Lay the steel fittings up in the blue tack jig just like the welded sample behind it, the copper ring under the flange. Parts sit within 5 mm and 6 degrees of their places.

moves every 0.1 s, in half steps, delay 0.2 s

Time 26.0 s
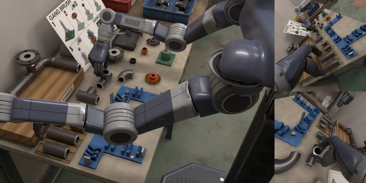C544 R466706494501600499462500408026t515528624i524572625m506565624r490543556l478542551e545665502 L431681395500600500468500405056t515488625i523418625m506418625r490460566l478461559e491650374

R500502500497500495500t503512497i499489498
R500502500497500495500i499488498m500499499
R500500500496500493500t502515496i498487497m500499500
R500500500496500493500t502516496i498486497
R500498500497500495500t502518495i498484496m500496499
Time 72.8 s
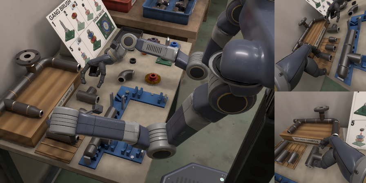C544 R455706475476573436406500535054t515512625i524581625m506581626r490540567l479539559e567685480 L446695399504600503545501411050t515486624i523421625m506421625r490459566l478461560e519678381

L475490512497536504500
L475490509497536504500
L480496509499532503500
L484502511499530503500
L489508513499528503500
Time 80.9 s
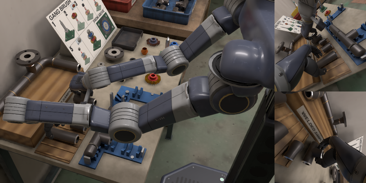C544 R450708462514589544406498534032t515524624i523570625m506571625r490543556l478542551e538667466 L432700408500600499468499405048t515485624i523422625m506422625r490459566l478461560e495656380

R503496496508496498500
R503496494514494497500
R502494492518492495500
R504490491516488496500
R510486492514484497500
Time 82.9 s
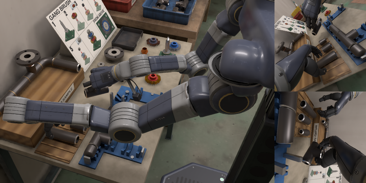C544 R464691458465570562412498453032t516524624i524570625m506571625r490543556l478542551e562683479 L432700408500600499468499405048t515485624i523422625m506422625r490459566l478461560e495656380

R535480501500468500500
R537480500500468500500
R534480499502468499500t499522494i498490498m500488495
R534480499502468499500i498491498
R532480500500468500500t499521494m500489495
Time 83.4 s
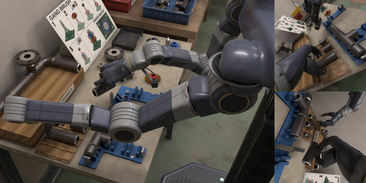C544 R472687457448570549430498429032t515523624i524569625m506571625r490543556l478542551e575687481 L432700408500600499468499405048t515485624i523422625m506422625r490459566l478461560e495656380

R531484499500470500500i499492498
R529488498500474500500
R526496497500478500500t500522494i499491497m500488495
R524500498500480500500t500523493i499489497m499487495
R523504496500482500500t500524493
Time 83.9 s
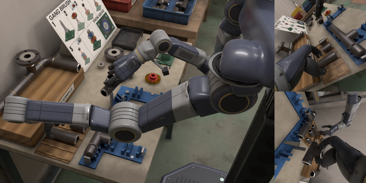C544 R479683456437570533452498412032t515523624i524570625m507571625r490543556l478542551e583688480 L432700408500600499468499405048t515485624i523422625m506422625r490459566l478461560e495656380

R521506497500484500500t500526492i498489497m499486494
R520508498500486500500i498488497
R517504497500490500500
Rt500527492
hold
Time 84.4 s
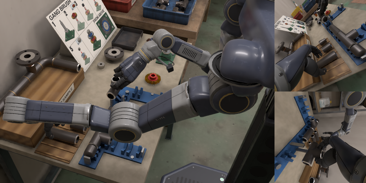C544 R484686455432570523466498406032t515523624i523569625m507571624r490543556l478542551e589689477 L432700408500600499468499405048t515485624i523422625m506422625r490459566l478461560e495656380

hold
R503498498t500526492i499489497m499486495
hold
Rt500524492m500487495
hold
R503496501
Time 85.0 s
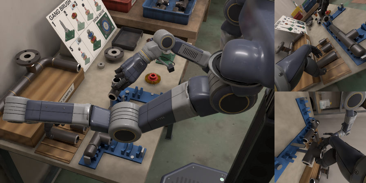C544 R485686455432570522467498406032t515524624i524569625m506571625r490543556l478542551e590689476 L432700408500600499468499405048t515485624i523422625m506422625r490459566l478461560e495656380

R503498501500498500500
R504502500499498498500
R505506497499498498500
R504510495501498497500
R504512495501498497500
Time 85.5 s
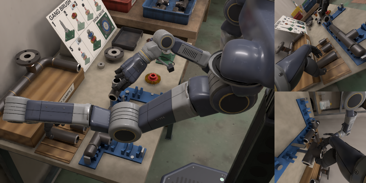C544 R485687455433571521468498405032t515523624i524569625m507571625r490543556l478542551e589689477 L432700408500600499468499405048t515485624i523422625m506422625r490459566l478461560e495656380

R503516498t501525493
R503516501
R504516500
R504516500
R503516501
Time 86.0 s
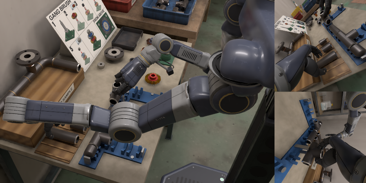C544 R485692454434572521469499405032t515523624i524569625m507571625r490543556l478542551e591689475 L432700408500600499468499405048t515485624i523422625m506422625r490459566l478461560e495656380

R503516501t501524493i498490498
R503514501
R503516501
R503516498t501523493m499488495
R503510498t501522494i498490498
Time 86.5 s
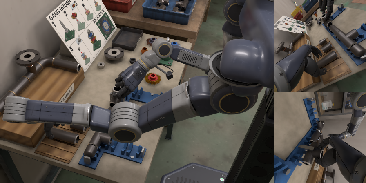C544 R485697454434572521469499405032t515523624i524569625m507571625r490543556l478542551e594689473 L432700408500600499468499405048t515485624i523422625m506422625r490459566l478461560e495656380

hold
R503498501t500522494
hold
hold
hold
R503500498500498500500
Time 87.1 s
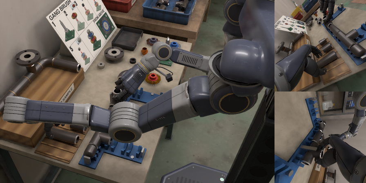C544 R485699454434572521469499405032t516523624i523570626m507571624r490543556l478542551e595689472 L432700408500600499468499405048t515485624i523422625m506422625r490459566l478461560e495656380

R503502496499498498500
R502504499
R502504499
R504504500
R504502500500498500500
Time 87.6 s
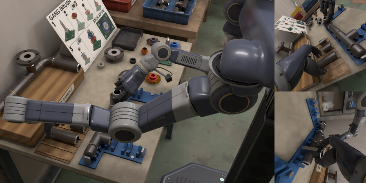C544 R485701454434573520470499405032t516523624i523570626m507571624r490543556l478542551e595689473 L432700408500600499468499405048t515485624i523422625m506422625r490459566l478461560e495656380

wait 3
R502500499t500511498i500495499m499494498
Rt501500500i500499500m500499500
R503500501t500499500i500502500m500502500
Rt500499500
hold
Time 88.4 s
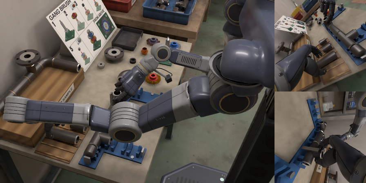C544 R485701453434573519471499404034t515521624i524570626m507571625r490543556l478542551e595689472 L432700408500600499468499405048t515485624i523422625m506422625r490459566l478461560e495656380

Rt500498500i500502500m500502500
Rt500495500i500505500m500505501r500500503l501498502
Rt500496500r500499504l500499503
Rt500498500m500501501r500498507l500498506
hold
Rt500496500i500504500m499503500r499501503l500500502
Rr500500502l500500502
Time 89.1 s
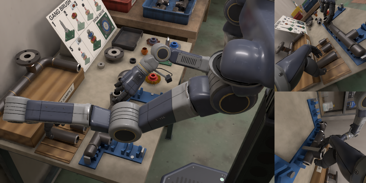C544 R485702454434573519471499404045t515517624i523576626m507577626r490541562l478540556e595689472 L432700408500600499468499405048t515485624i523422625m506422625r490459566l478461560e495656380

Rr500500502
Rr500499503l501499502
hold
Rr500499501
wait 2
R508490498
R516478496
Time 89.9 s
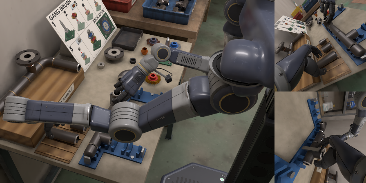C544 R485702453434573519471499404052t515513624i523580626m506580626r490540566l479539559e595689472 L432700408500600499468499405048t515485624i523422625m506422625r490459566l478461560e495656380

R524468494
R528464493500502500500
R527464494499504498500
R521470500497506499500
R515478506496512500500
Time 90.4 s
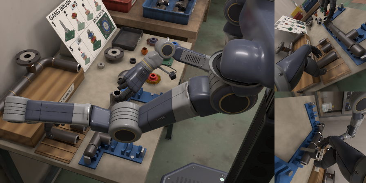C544 R489696452434573519470499405052t515513624i523580626m506580626r490540566l479539559e597689471 L432700408500600499468499405048t515485624i523422625m506422625r490459566l478461560e495656380

R510484513492520498500
R505488518487526498500
R503490521486532499500
R502490524486534499500
R502492524485534497500
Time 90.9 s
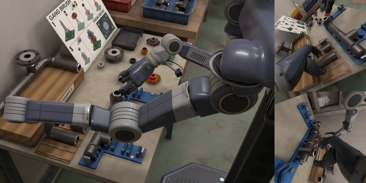C544 R492690455439575524457493410052t515513624i523580626m506580626r490540566l479539559e599689469 L432700408500600499468499405048t515485624i523422625m506422625r490459566l478461560e495656380

R502492524486534496500
R502490524487534498500
R502490524486534499500
R502490524485534497500
R502490524485534497500
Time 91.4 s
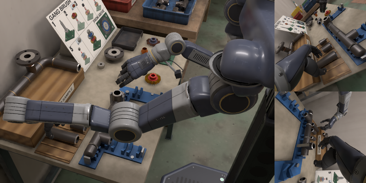C544 R493688461450580532430484430052t515513624i523580626m506580626r490540566l479539559e601688468 L432700408500600499468499405048t515485624i523422625m506422625r490459566l478461560e495656380

R499488523487534498500
R499490523487534498500
R500490525485534497500
R501492527485534497500
R501496527486532499500
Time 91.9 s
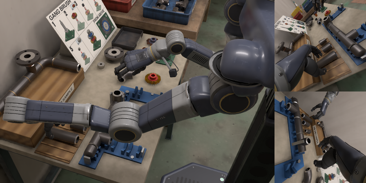C544 R493686468462586534412478459052t515513624i523580626m506580626r490540566l479539559e598689471 L432700408500600499468499405048t515485624i523422625m506422625r490459566l478461560e495656380

R500500530486532499500
R500502532486534496500
R498506533486534496500
R498510533485534497500
R498510533485534497500
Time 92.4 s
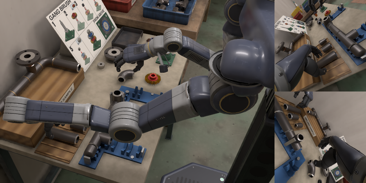C544 R493685476475592531403477492052t515513624i523580626m506580626r490540566l479539559e593689474 L432700408500600499468499405048t515485624i523422625m506422625r490459566l478461560e495656380

R498510533487534498500e474498524
R498512533487532498500
R497514536486534496500
R495512532485534497500
R495512532485534497500
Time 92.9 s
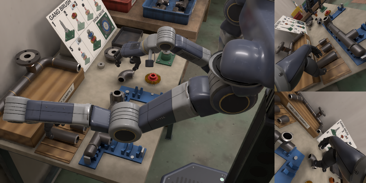C544 R492689485487596525405480526052t515513624i523580626m506580626r490540566l479539559e587689479 L432700408500600499468499405048t515485624i523422625m506422625r490459566l478461560e495656380

R496512534485534497500
R498512533487532498500
R499512535487532498500
R499512535485534497500
R498512533485534497500 L506502506502500499500
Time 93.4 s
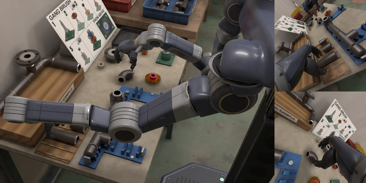C544 R491693493495599514418488556052t515513624i523580626m506580626r490540566l479539559e580688483 L432700408500600499468499405048t515485624i523422625m506422625r490459566l478461560e495656380

R499514531487530498500 L508506514
R500518525490522499500 L511510519
R501524518493516499500 L511510519501500502500
R501534511497510499500 L509512516
R502540503 L506514510
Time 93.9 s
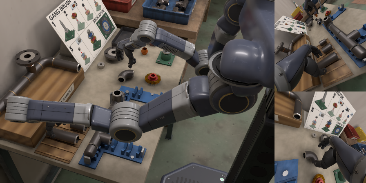C544 R490697501500600502437499578052t515513624i523580626m506580626r490540566l479539559e575686486 L433701411500600499468500405048t515485624i523422625m506422625r490459566l478461560e496657381

R502536499500500500500 L506516506502500499500
R502528499 L504516503
R502516499
hold
hold
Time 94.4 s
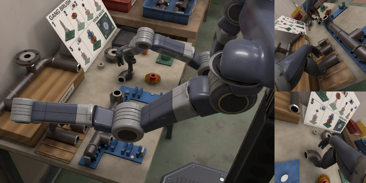C544 R490706503501600500441500581052t515513624i523580626m506580626r490540566l479539559e578687484 L434706414500600501468501405048t515485624i523422625m506422625r490459566l478461560e497658382

hold
hold
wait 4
R500506500 L503508501
R500516500500502500500 L503518501
R502522499 L502522499498498501500
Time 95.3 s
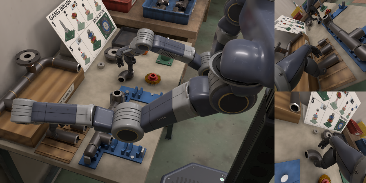C544 R490707503500600500441500580052t515513624i523580626m506580626r490540566l479539559e578687484 L434706414500600501468501405048t515485624i523422625m506422625r490459566l478461560e497658382

R502524499 L503522498
R503522501501500502500 L503520498
R503518501 L502518499
R502516499 L502514499
R502514499 L504512500
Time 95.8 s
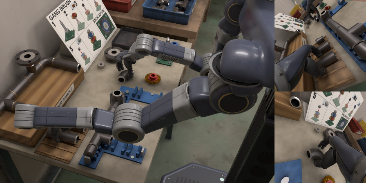C544 R490713503500600500441500581052t515513624i523580626m506580626r490540566l479539559e580688483 L434712414500600500468500405048t515485624i523422625m506422625r490459566l478461560e497659382

R502508499 L504508500
hold
hold
Rt500504500i500496500m500495500 Lt500496500i500504500m500504500
Rt500512500i500488500m500488500 Lt500489500i500510500m500511500
Rt500512500i500488500m500488500 Lt501492499i500503500m500504499r500500499l501499499
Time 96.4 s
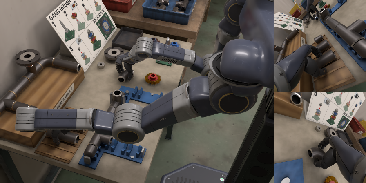C544 R490716502500600500441500581052t515513624i523580626m506580626r490540566l479539559e581688482 L434715414500600500468500405048t515485624i523422625m506422625r490459566l478461560e497659381

Rt500504499i500498499m500498499 Lt501480495i499509498m500509497r500500497l501499498
Rt501513497i499495498m500494497r500500498l500500499 Lt503471491i499514497m500513495l501500497
Rt502525492i499489496m500489495r500500497l500500497 Lt503469490i499516496m499515495r500500497l501500497
Rt503531489i499484496m500485494r500500497l501500497 Li498517496m499516495r500500497
Rt503530490m500485495r500500497 Lt503469489i498517495l500500498
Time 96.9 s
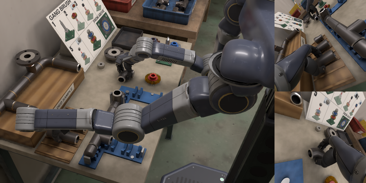C544 R490716502500600500441500581034t515522624i523571625m506571625r490540566l479539559e581688482 L434715413500600500468500405033t515476624i523428625m506428625r490459564l479461558e497659381

Rt503530490i498483496m499483495r500500497l501501498 Lr500500497l500500498
Rr500500497l500500498 Ll500500498
Ri498484496m499484495r500500497l500500498 Lt503469489i498516496r500500497l500499498
Rt503527491i498486496m500487495r500500497l500500498 Lt503470490i499515496m500514495l500499498
Rt502524493i498488497m500488496l500501498 Lt502472491r499499497l500499498
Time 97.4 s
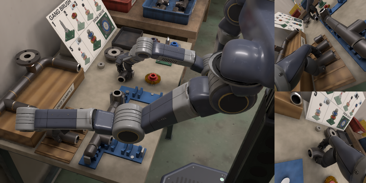C544 R490716503500600500441500581031t515524624i524569625m506570625r490540561l479539555e581688482 L434715414500600500468500405032t515476624i523429625m506429625r491460560l479461554e497659381

Rt502521494i498489497m500490496r500501498 Lt502473492i499514497m500513496
Rt502520495i499490498m500490497l500501499 Lt502474492i498513497m499512496l500499499
Rt502519495i499491498m500491497r500501498l500501499 Lt502475492r500499499
Rr499501499 L504496500t502476493
Rt501518495l500501499 Li499512497m500511496r500498499
Rt501520495i499490498r500501499 Li499513497
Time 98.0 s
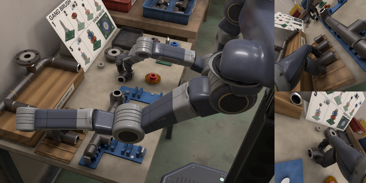C544 R490716503500600500441500581031t515524624i524570625m506570625r490541557l479541552e581688482 L434715414500600500468500405032t515476624i523429625m506429625r490459557l478459551e497659381

Rt502521494i499489497m500490496r500502499
Rt502522493m500489496
R504496500 L504494500
R503490498t502523493 L504488500
R502482499t502524493i498488497 L503480501
R500476500 L502474499
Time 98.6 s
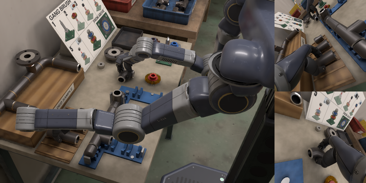C544 R490716502500600500441500581031t515524624i524569625m506570625r490543556l478542551e581688482 L435715414500600500468500405033t515477624i524429625m507429625r490457556l478459551e498659382

R501474497 L502470499
R502466495 L504464500
R503464494 L503464501
R504470495 L503468501
R503480498t502523493i499489497 L503478501
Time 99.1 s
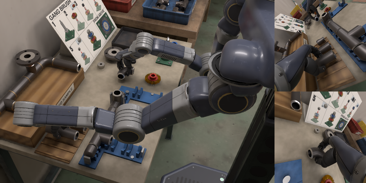C544 R490709502500600500441500581031t515524624i523569625m506570625r490543556l478542551e579688483 L434708414500600500468500405033t515477624i524429625m507429625r490457556l478459551e498660382

L504488500
hold
L502494499
R503496498
hold
hold
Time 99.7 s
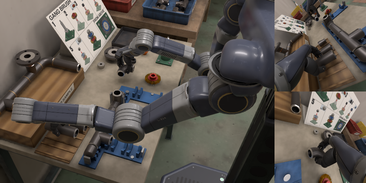C544 R490706501500600500441500581031t515524624i524569625m506570625r490543556l478542551e578687484 L434705414500600500468500405033t515477624i524429625m507429625r490457556l478459551e498659382

hold
R504494491500502500500
R505492476500504500500
R507488459497506499500
R509486447497508499500
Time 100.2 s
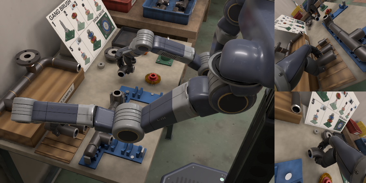C544 R490706500500600500442500582031t515524624i524569625m506570625r490543556l478542551e578687483 L434705414500600500468500405033t515477624i524429625m507429625r490457556l478459551e497659382

R509488442499510498500
R510490444499510498500
R511490446499508498500
R510490449499508498500e474494503
R507496455499508498500 L504494500
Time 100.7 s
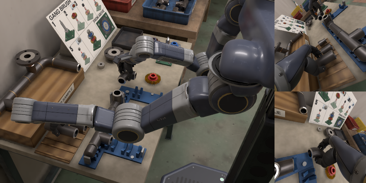C544 R492704485501600499449502586031t515524624i524569625m506570625r490543556l478542551e574687482 L434705414500600500468500405033t515477624i524429625m507429625r490457556l478459551e497659382

R505502460500506500500
R505508472500504500500
R505510484
R503512494
R503514498
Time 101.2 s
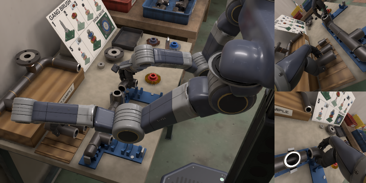C544 R493705475502600499454502589031t515524624i524569625m506570625r490543556l478542551e570686482 L434705414500600500468500405033t515477624i524429625m507429625r490457556l478459551e497659382

hold
hold
hold
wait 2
R503500498t502522494m499490497
R503504496498502501500
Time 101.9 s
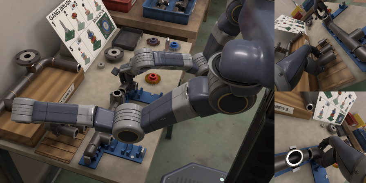C544 R493707474502600499454502589031t515524624i524569625m506570625r490543556l478542551e571686481 L434705414500600500468500405033t515477624i524429625m507429625r490457556l478459551e497659382

R503506494 Lm499511497
R503506496501500502500
R503504498
R504504500
hold
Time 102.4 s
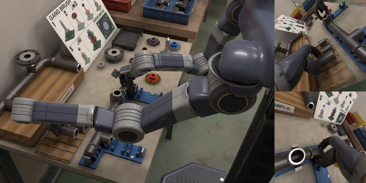C544 R493710473501600499454502589031t515524624i524569625m506570625r490543556l478542551e572686481 L434705414500600500468500405033t515477624i524429625m506429625r490457556l478459551e497659382

Lt502477493i499512497m500510497
hold
hold
hold
R502500499t501511498i499494499m500495499
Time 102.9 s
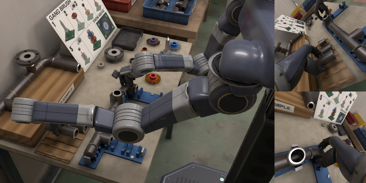C544 R493710473501600499454502589031t515524624i524570625m506570625r490543556l478542551e572686481 L434705414500600500468500405033t515477624i524429625m507429625r490457556l478459551e497659382

Rt500499500i500499500m500499500
Rt500498500i500501500m500501500
Ri500502500m500502500
hold
R504500500
Rt500496500i500503500m500504500
Ri500503500m500504499
hold
Rm500501500r500500503l500499501
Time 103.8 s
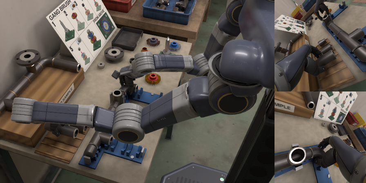C544 R493710473501600499454502589039t515520624i524574625m506575626r490543556l478542551e572686481 L434705414500600500468500405033t515477624i524429625m507429625r490457556l478459551e497659382

Rt500497500i500503500m500502500r500499504l500498505
Rr500498507l500498504
hold
Rm501501500r500500503l501499503
Rr500500502l501499503
